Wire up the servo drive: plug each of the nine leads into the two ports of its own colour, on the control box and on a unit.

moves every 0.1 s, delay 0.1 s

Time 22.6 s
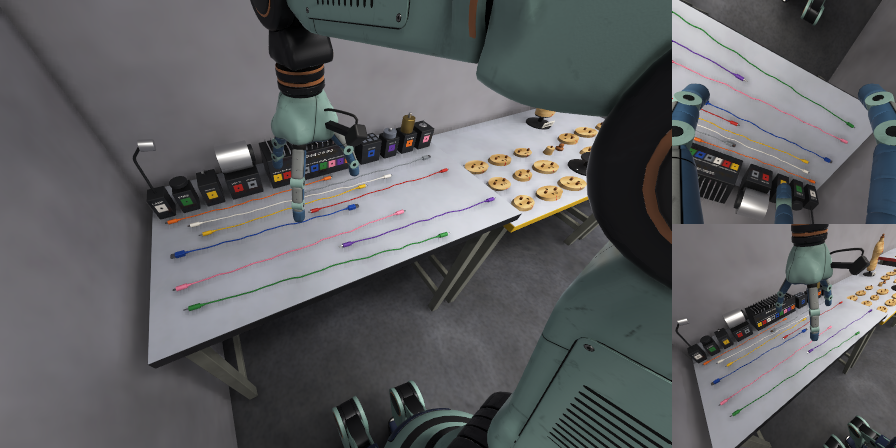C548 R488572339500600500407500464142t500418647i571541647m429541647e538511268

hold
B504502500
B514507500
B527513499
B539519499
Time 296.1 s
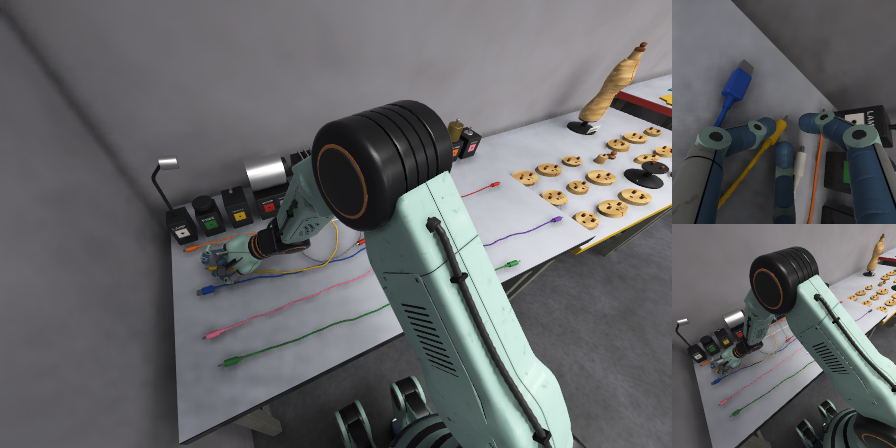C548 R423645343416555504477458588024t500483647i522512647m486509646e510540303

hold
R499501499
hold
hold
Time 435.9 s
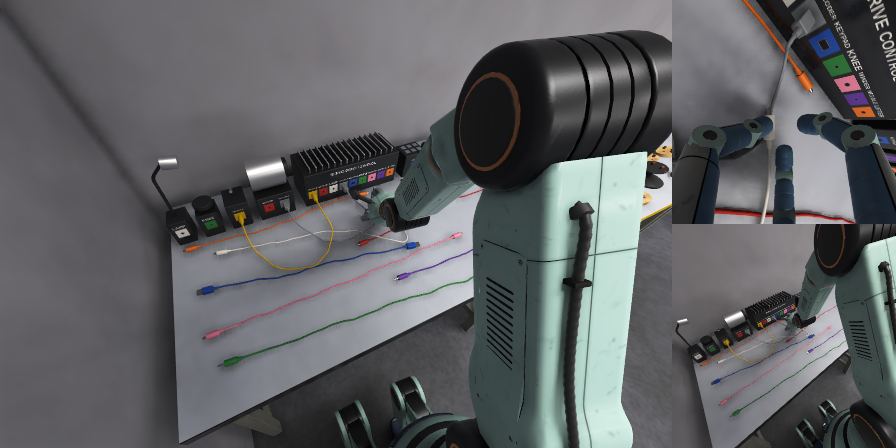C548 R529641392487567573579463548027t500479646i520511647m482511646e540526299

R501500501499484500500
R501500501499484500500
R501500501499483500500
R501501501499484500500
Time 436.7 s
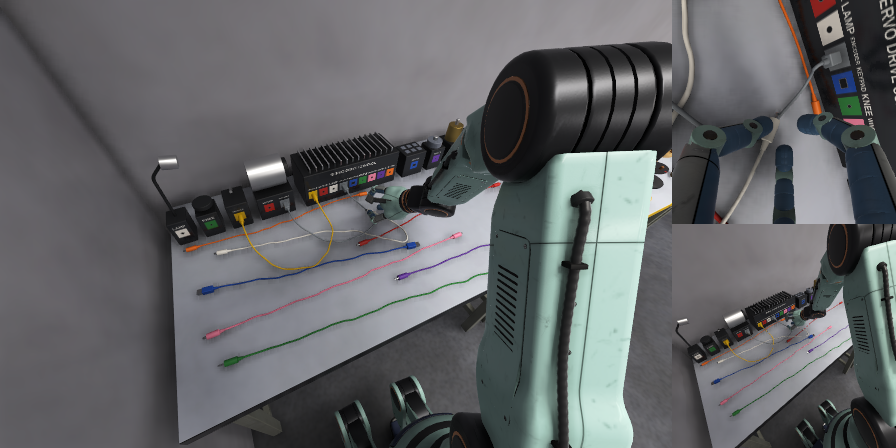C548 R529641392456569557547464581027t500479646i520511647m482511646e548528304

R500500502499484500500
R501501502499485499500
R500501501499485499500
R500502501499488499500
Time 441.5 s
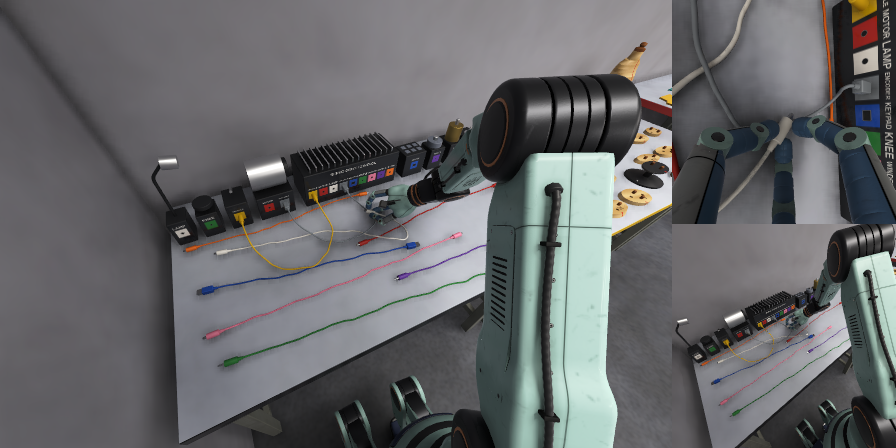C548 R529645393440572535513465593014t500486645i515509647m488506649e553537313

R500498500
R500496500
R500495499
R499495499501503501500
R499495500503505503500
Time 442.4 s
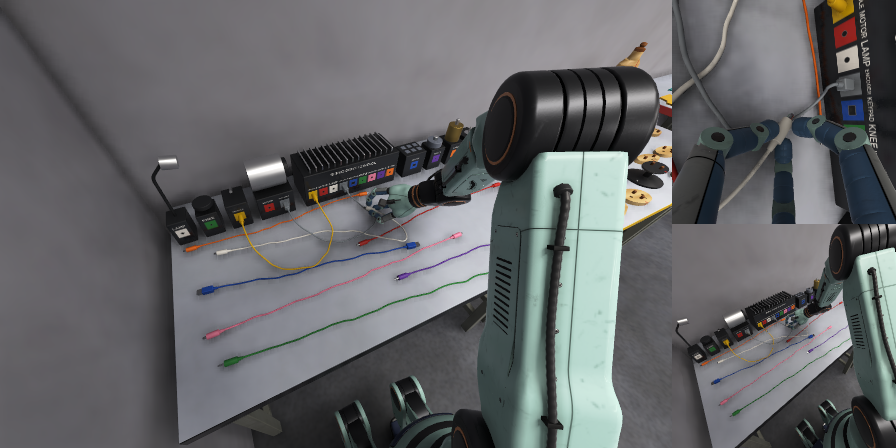C548 R529642392439567543523463590014t500486645i515509647m488506649e553534310

R500499499502503502500
R500499500501502501500
hold
hold
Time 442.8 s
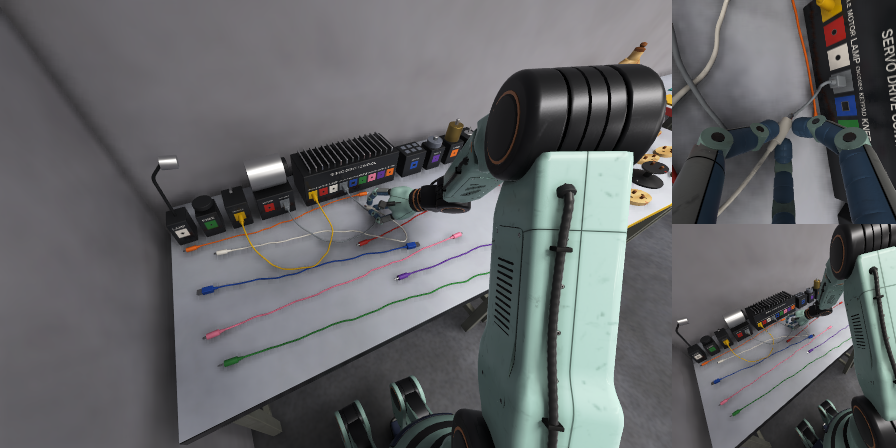C548 R529641392439563548529461587014t500486645i515509647m488506649e553533310

Rt500503502i495497500m503499497
Rt500507501m502500497
Rt500508501m503500497
Rt500510499m505497496
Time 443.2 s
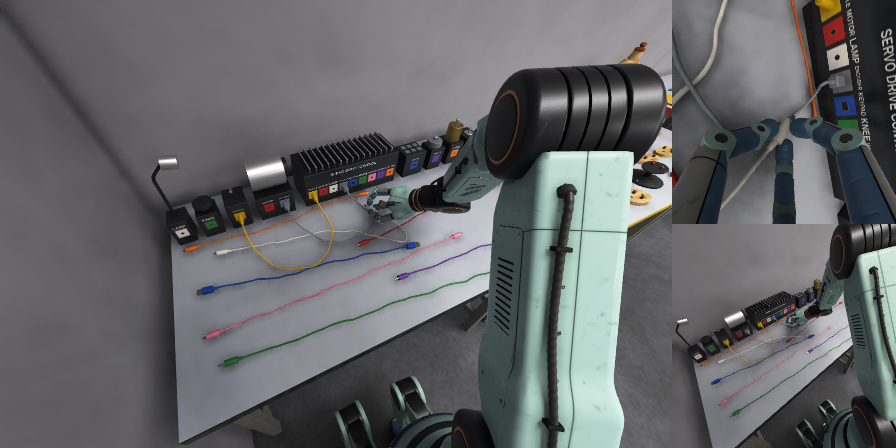C548 R529641392439563548529461587012t500486648i512507647m488508648e553533310

Rt500508498m507492495
Rt500506495m509487494
hold
hold
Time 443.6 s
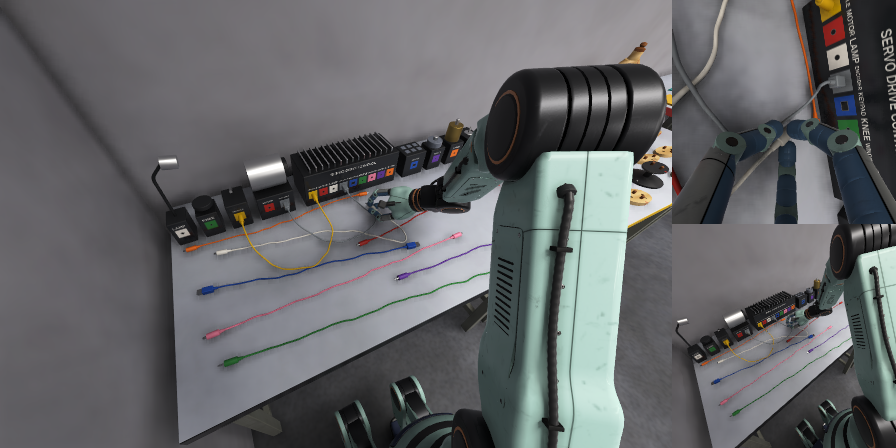C548 R529641392439563548529461587010t500490648i510506647m488511647e553533310

hold
Rt500500498i506504500m503494499
Rm505492499
Rt500501497m505491499
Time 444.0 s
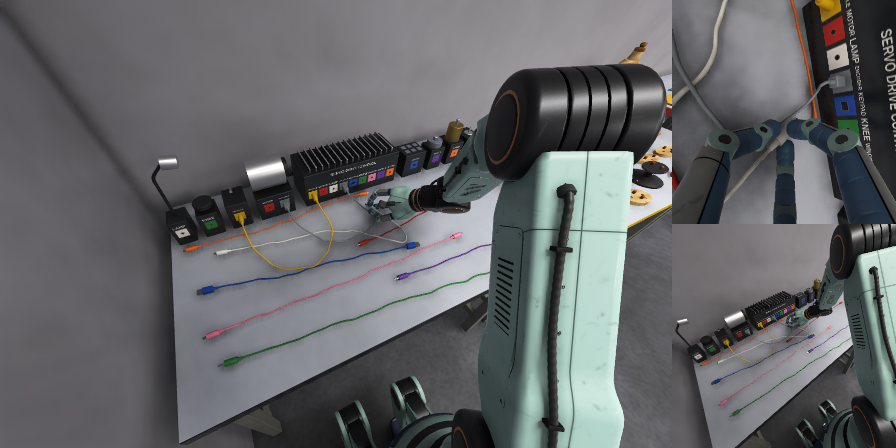C548 R529641392439563548529461587011t500487647i511506647m488508647e553533310

Rt500505497m506490497
Rt500509496m507490495
Rt500512496
hold
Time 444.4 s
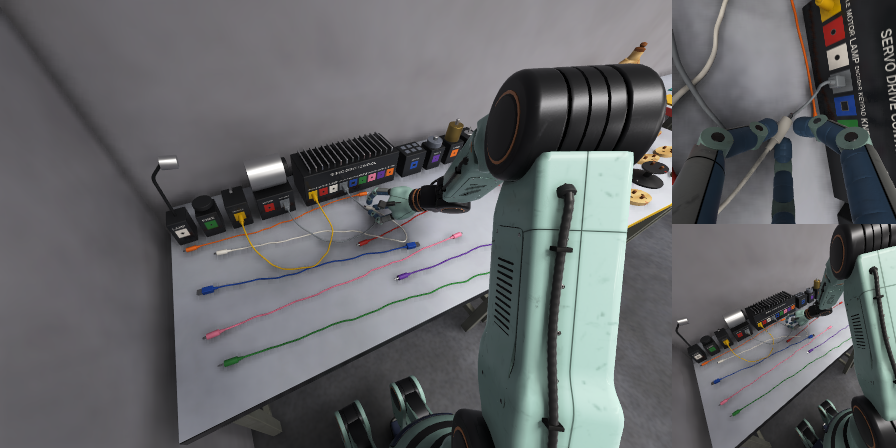C548 R529641392439563548529461587016t500485647i516509647m488506649e553533310

hold
Rt500503500m502499497
Rt500503500m502499497
Rt500504500m503499497
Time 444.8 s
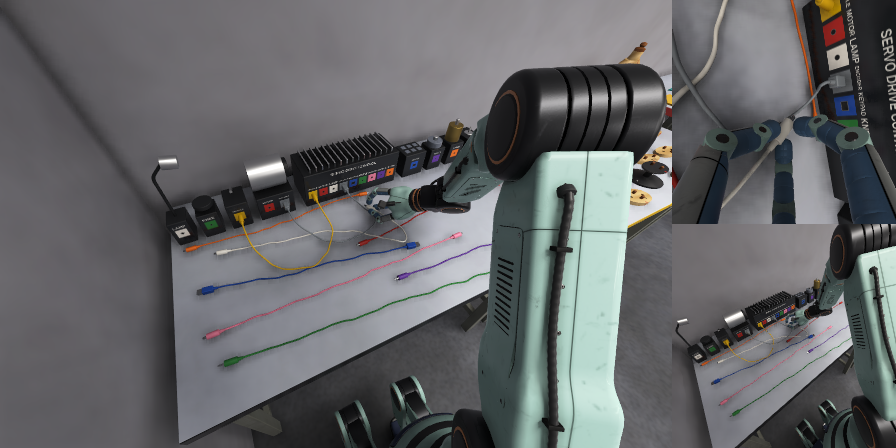C548 R529641392439563548529461587015t500488647i516509647m487508649e553533310

Rt500505499m506495496
Rt500505497i505503500m509492494
Rt500504496m510489493
Rt500504495m509488494
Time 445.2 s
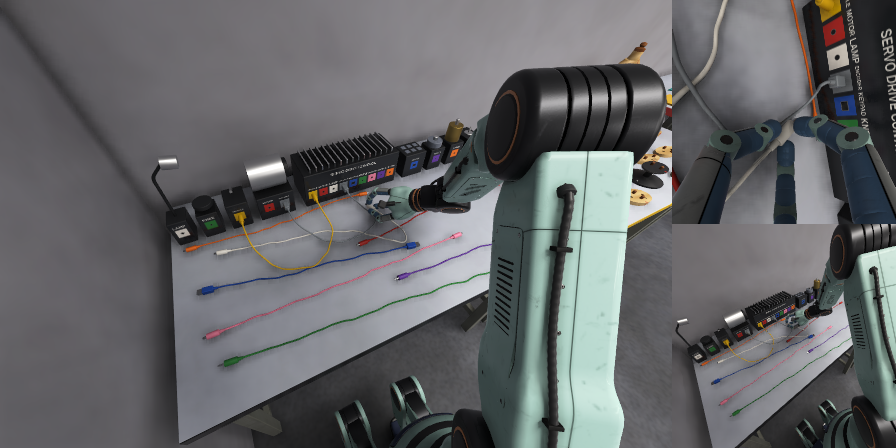C548 R529641392439563548529461587016t500488648i517510647m488509647e553533310

Rt500505495m506487496
Rt500507495m504487497
Rt500510496m504487498
hold
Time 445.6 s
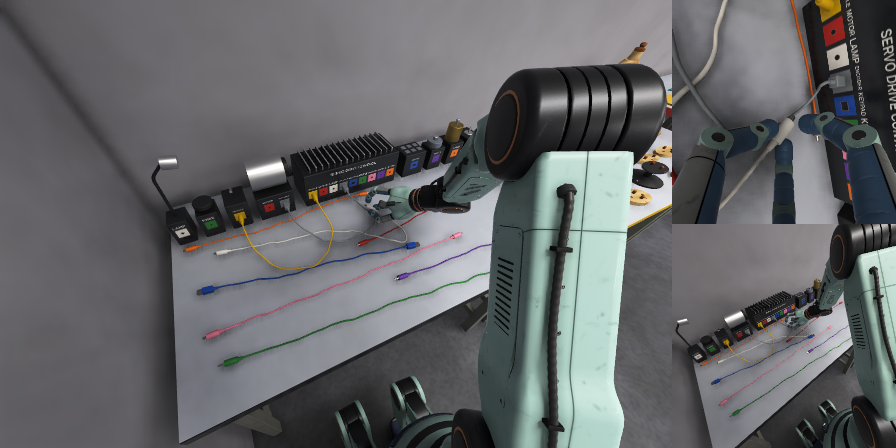C548 R529641392439563548529461587019t500486646i521512647m488506647e553533310

hold
hold
hold
hold
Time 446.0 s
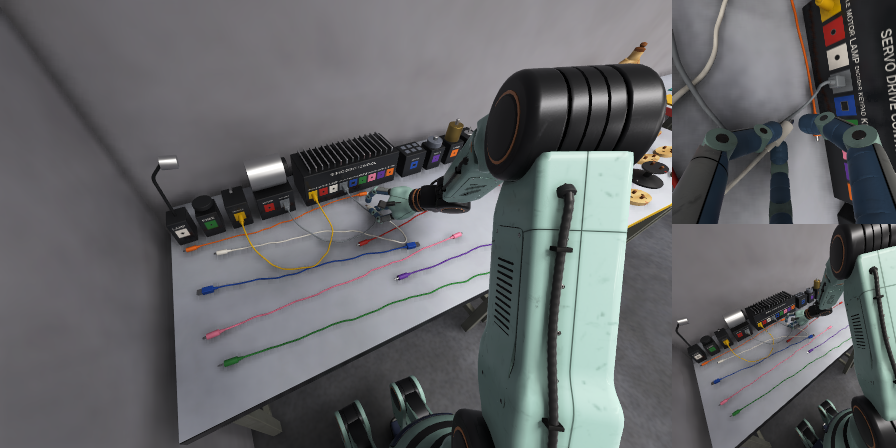C548 R529641392439563548529461587020t500490645i521512647m482504650e553533310

hold
hold
hold
R499499499500501500500
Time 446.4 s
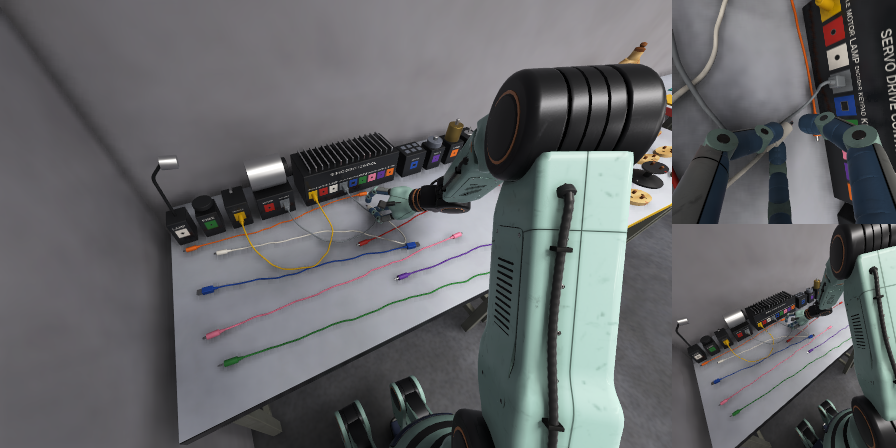C548 R529641392439563548529461587020t500491645i521512647m481503651e553533310

R497496498501502499500
R495492498502503498500
R492490497503505496500
R486491497505507495500
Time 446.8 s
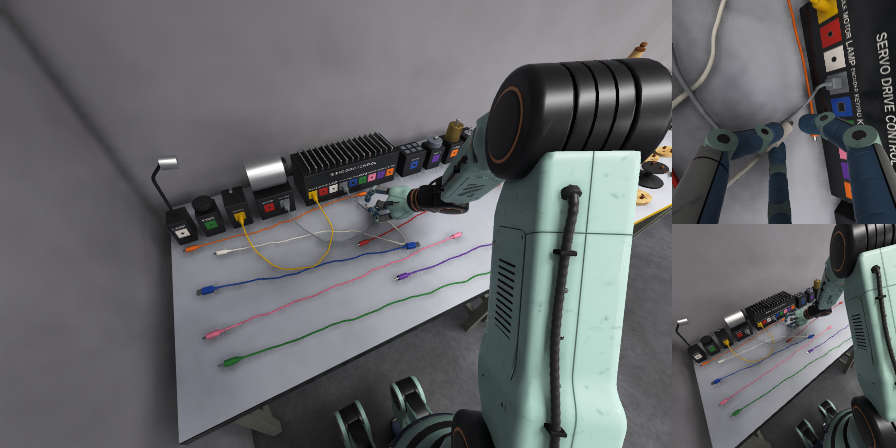C548 R527640392442563551531459586020t500491645i521512647m481503651e551532308

R482493497506508494500
R480495499506509494500
R479497502505508494500
R478499504505507494500
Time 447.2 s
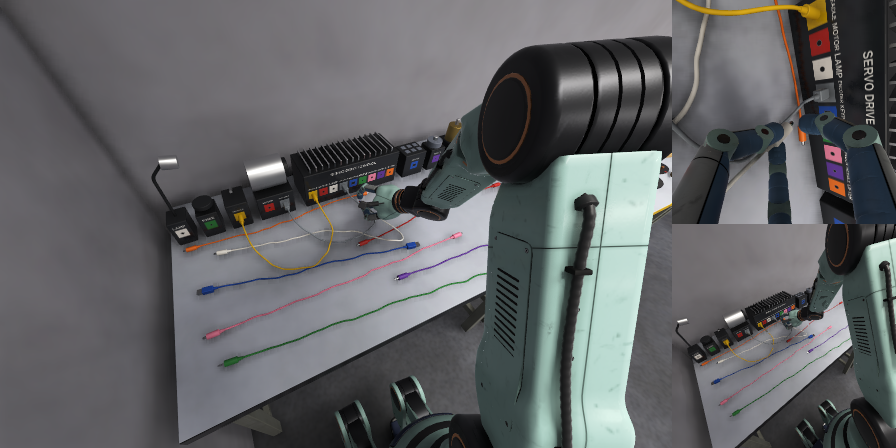C548 R521636391454563562536449578020t500491644i521512647m481503651e545527301

R479500504505507495500
R480499505504507496500
R481499506504507496500
R481498507504506496500
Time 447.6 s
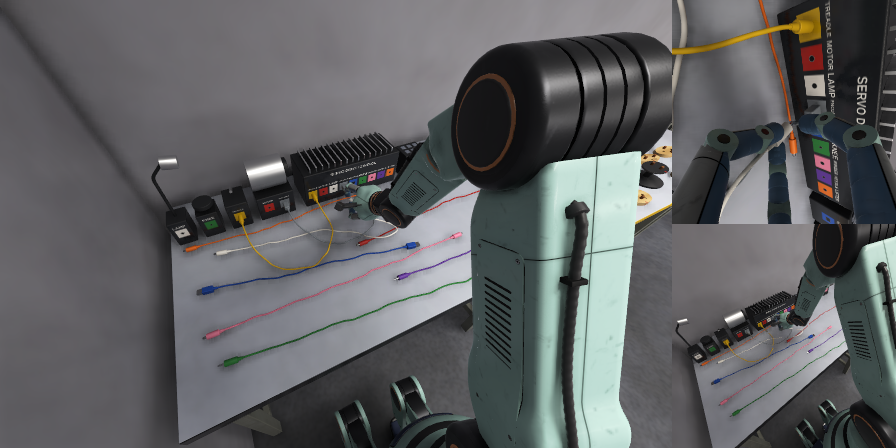C548 R512636393466562571540441570020t500491644i521512647m480503651e539526299

R481498508503505496500
R484498510503504497500
R487499512503503498500
R491502512502502499500
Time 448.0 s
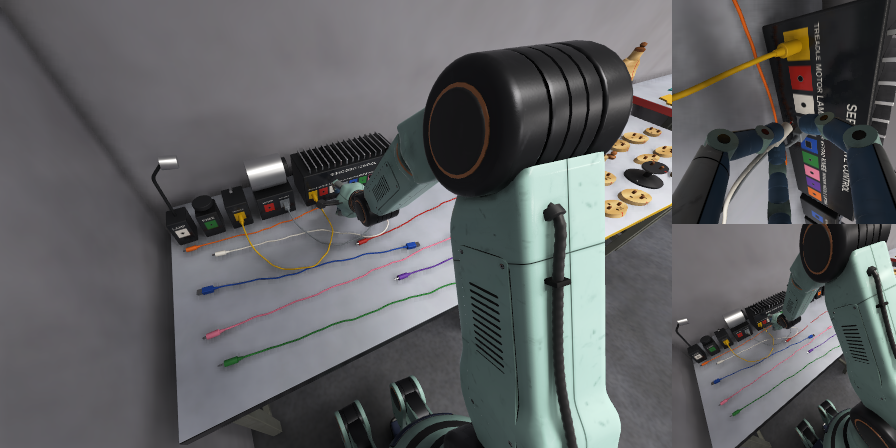C548 R504635397475560576542436564020t500491644i521512647m480502651e533528300

R493504511
R496503508
R499501504
R500501502
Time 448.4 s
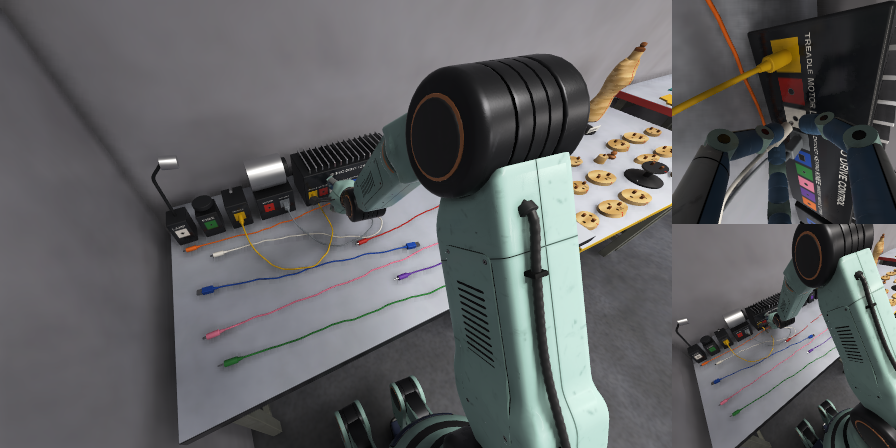C548 R501636402476559577542434563020t500491644i521512647m480502651e531530303

hold
hold
hold
R500499501
R500498502
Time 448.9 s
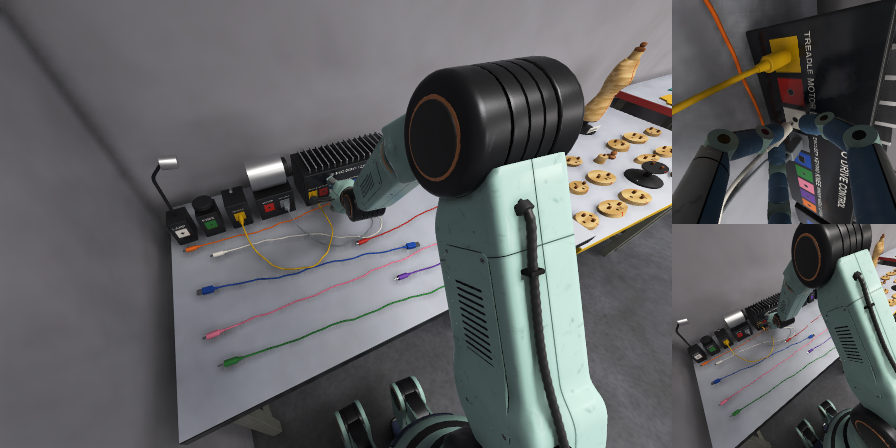C548 R501637402476559578542434562020t500491644i521512647m480502651e531531303

R499499503
R499500503
hold
hold
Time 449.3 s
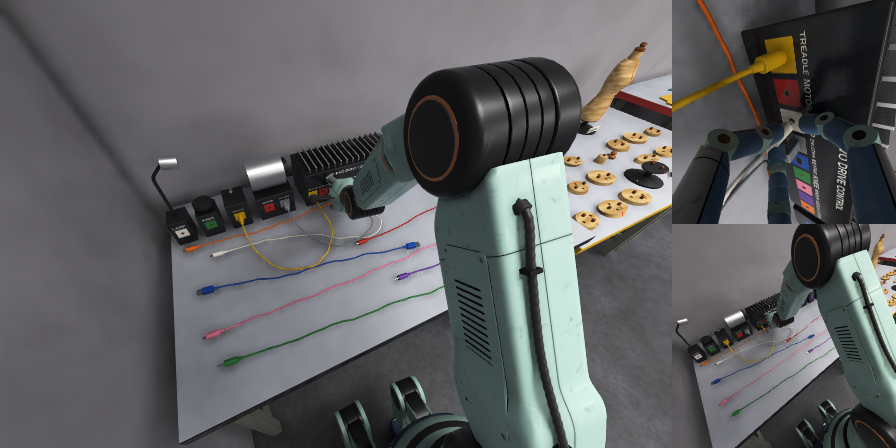C548 R500636404476559578542434562019t500492644i521512647m480502650e531531304

hold
hold
R499500501
R499500502
R500500503
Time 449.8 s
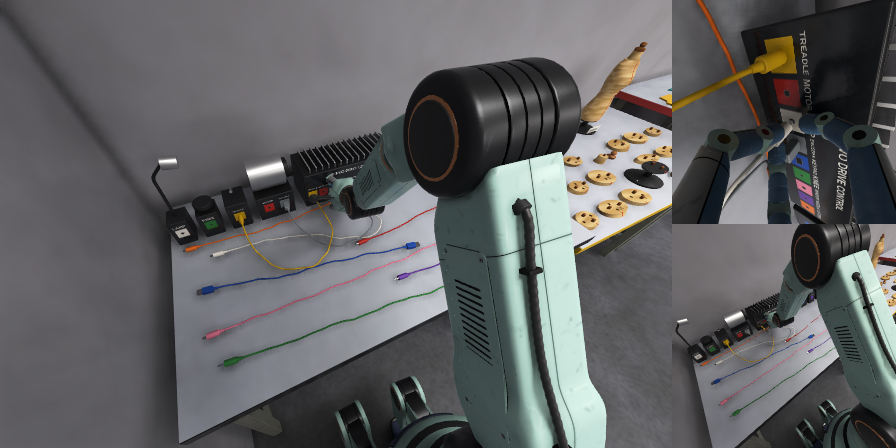C548 R500636404476559578542434562019t500492644i521512647m480502650e531531304

R500501503
R499501502
R499500502
hold
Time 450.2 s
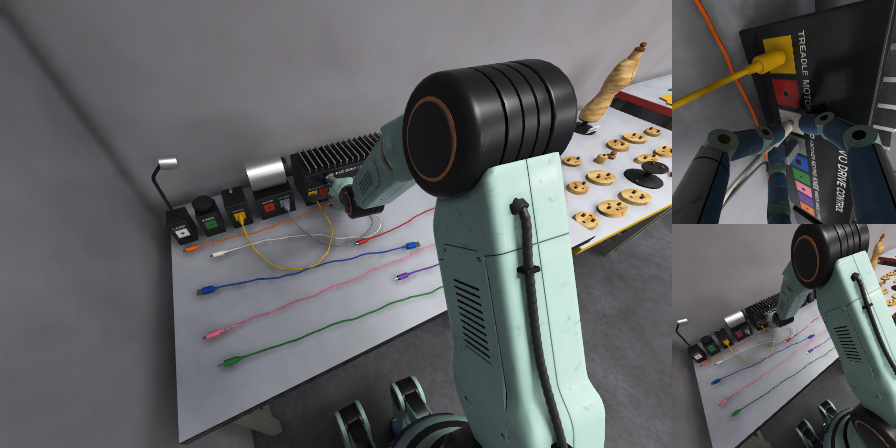C548 R500636404476559577542434563019t500492644i521512647m480502650e531531304

hold
R499500502
hold
R498500503
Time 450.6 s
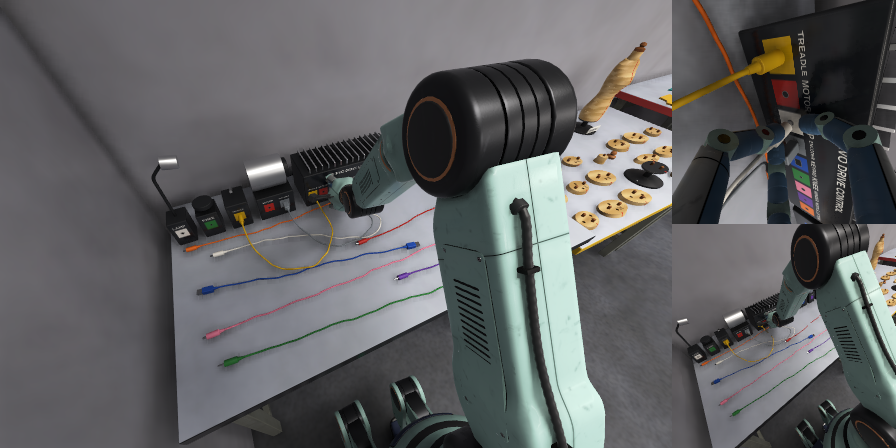C548 R500636404476559577542434563019t500492644i521512647m480502650e531531304

R498500504
hold
R499501503t500494505
Rt500492506i502501501
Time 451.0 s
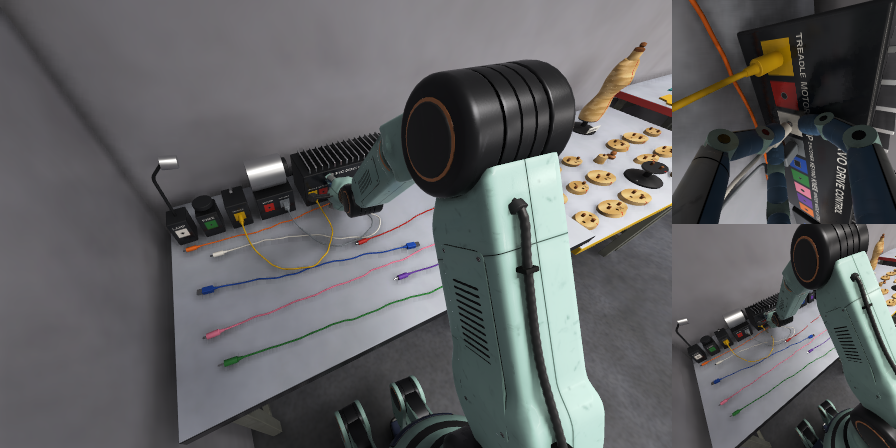C548 R500636405477559577542434563019t500492644i520512646m480501650e531532305

Rt500491506i503501501
Rt500494503i504502501m511496495
Rt500498500i506503502m509498496
Rt500506496i507505503m508499497
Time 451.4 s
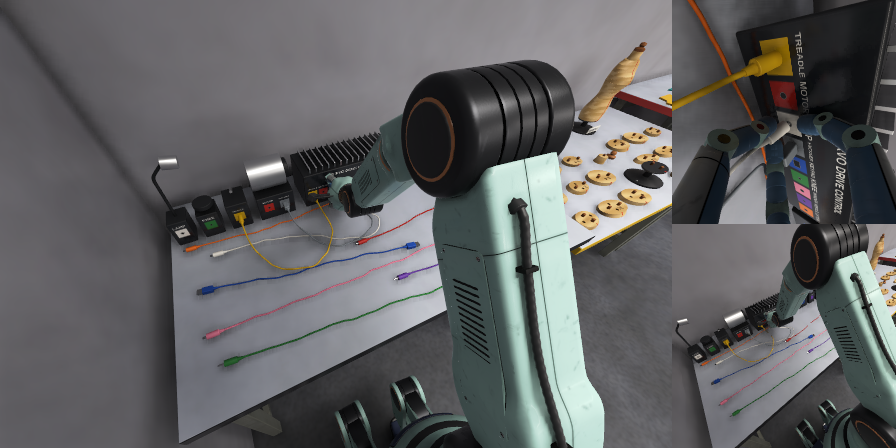C548 R500636405476558578542434562024t500482651i520511646m482499649e531532305

hold
hold
Rt500508496i501502501m507498497
Rt500512494i502502501m507499497
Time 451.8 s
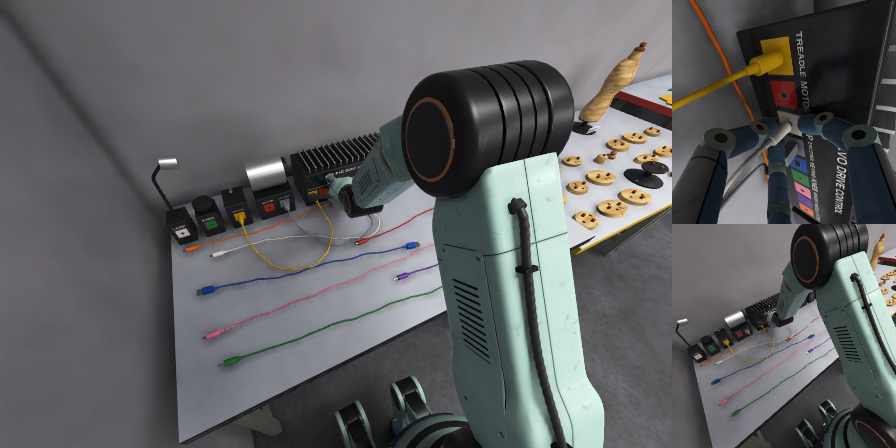C548 R500636405476558578542434562022t500484648i521511646m483501649e531532305

Rt500515493i503503501
Rt500516492i504504501m507499497
Ri505505502m507498497
Rt500510496i506505503m507498497
